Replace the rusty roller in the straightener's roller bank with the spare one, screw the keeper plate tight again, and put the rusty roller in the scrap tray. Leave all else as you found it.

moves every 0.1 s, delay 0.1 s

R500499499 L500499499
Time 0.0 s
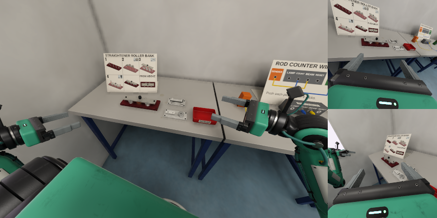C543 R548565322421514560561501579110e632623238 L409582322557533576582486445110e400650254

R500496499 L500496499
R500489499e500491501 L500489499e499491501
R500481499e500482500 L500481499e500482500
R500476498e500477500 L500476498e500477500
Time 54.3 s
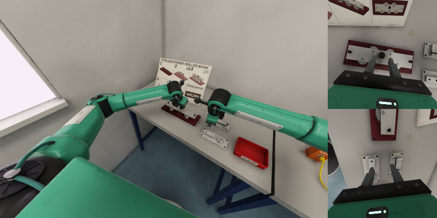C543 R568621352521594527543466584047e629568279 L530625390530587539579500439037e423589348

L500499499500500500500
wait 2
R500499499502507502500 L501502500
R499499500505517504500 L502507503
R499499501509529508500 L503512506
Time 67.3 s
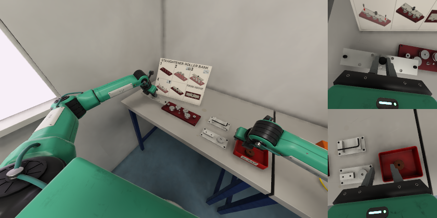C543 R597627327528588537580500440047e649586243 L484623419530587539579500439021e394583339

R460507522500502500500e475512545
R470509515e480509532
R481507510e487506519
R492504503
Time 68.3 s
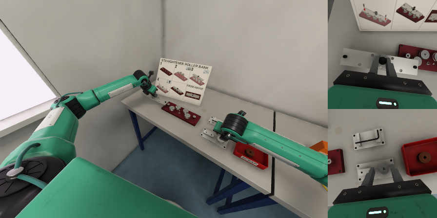C543 R583631335529588537579499438047e640591258 L484623419530587539579500439021e394583339

R501499498
R502499498
hold
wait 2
R500503498
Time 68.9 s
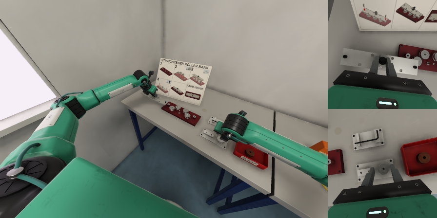C543 R584631335529588537579499438047e641591258 L484623419530587539579500439021e394584339

R500507498
R501513498
R501517498
R500517498
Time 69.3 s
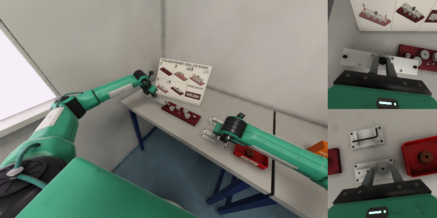C543 R584637335529588537579499438047e640593257 L484623419530587539579500439021e394583339

R500514498
R500510499
R500505499
R500502499
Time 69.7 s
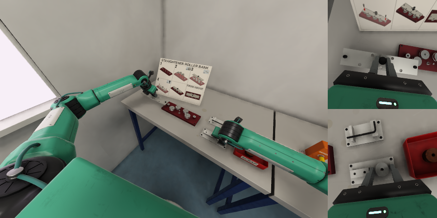C543 R584642334529588537579499438047e640595256 L484623419530587539579500439021e394584339

hold
hold
hold
R500499499500500500460
R500499499500500500460
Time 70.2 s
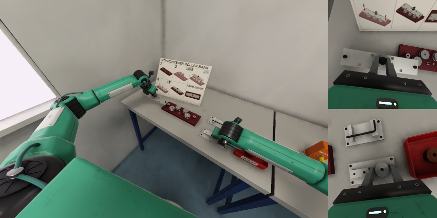C543 R584642335529588537579499439040e640595256 L484623419530587539579500439021e394584339

R500499499501500500460
R501499498501500500490
R501497498500500500490
R500492499500500500490
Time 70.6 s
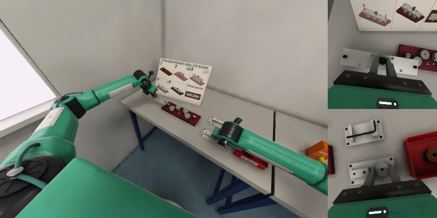C543 R584641334529588537579499438039e640595256 L484623419530587539579500439021e394584339

R497483502
R492474507
R482469517
R472470527e477488539
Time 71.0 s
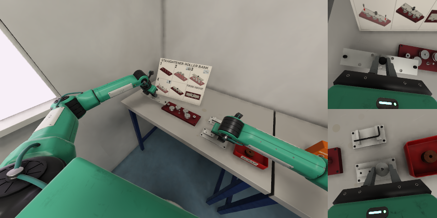C543 R580633338529588537579500439039e637592262 L484623419530587539579500439021e394584339

R462477537e468490546
R457488543500499500500
R453495545
R453497546
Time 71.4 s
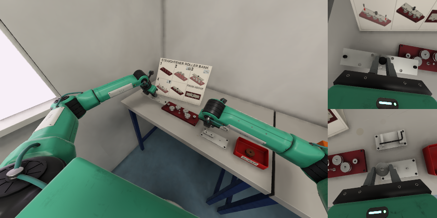C543 R562627356529589536579499439039e621589281 L484623418530587539579500439021e394583338

R452498546
R452499547
R453502546
R456505544
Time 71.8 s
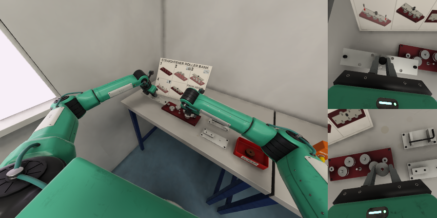C543 R540627379529589536579499439039e597587297 L484623418530587539579500439021e394583338

R464507535
R475507524
R487505513
hold
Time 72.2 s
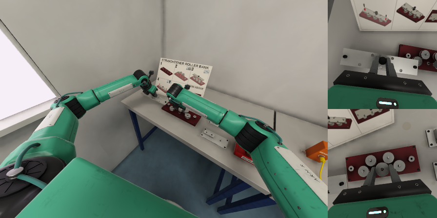C543 R530630389529588537579499439039e580585302 L484623418530587539579500439021e395583338

hold
hold
hold
R500499499
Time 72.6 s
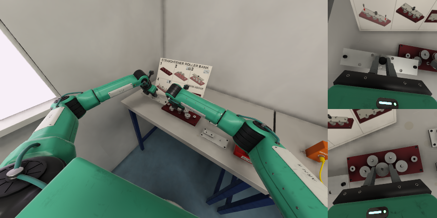C543 R530630389529588537579500439039e580585302 L484623418530587539579500439021e394583338

hold
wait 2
R501499498
R501501499
R500502499
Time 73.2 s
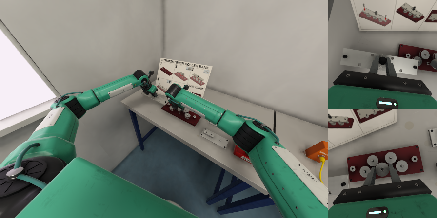C543 R530631389529588537579500439039e580586302 L484623418530587539579500439021e394583338

R500503499
R500504498
R500504498
R500503498
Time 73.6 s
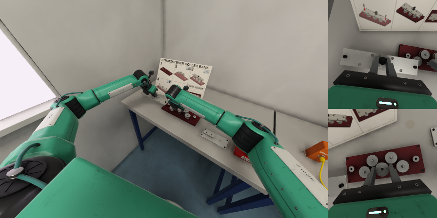C543 R530633389529588537579500439039e580587302 L484623418530587539579500439021e395583338

R501503499
R501503499
R500503499
R500504499
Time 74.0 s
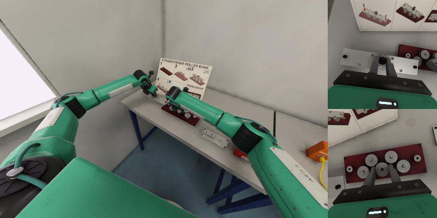C543 R530635389529588537579500439039e579588302 L484623418530587539579500439021e395583338

R501504499
R501504499
R501504499
R500504499
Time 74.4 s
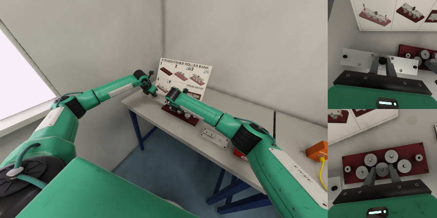C543 R530637389529588537579499439039e579589302 L484623418530587539579500439021e395583338

R500503499
R500502499
hold
hold
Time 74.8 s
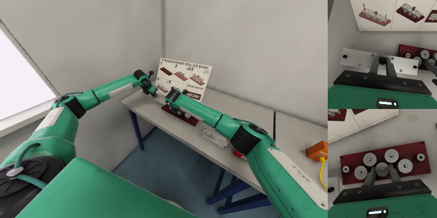C543 R530639389529588537579499439039e579589302 L484623418530587539579500439021e395583339

R500498499
hold
hold
hold
R500498498
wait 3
R501499498500500500510
R501499499500500500508
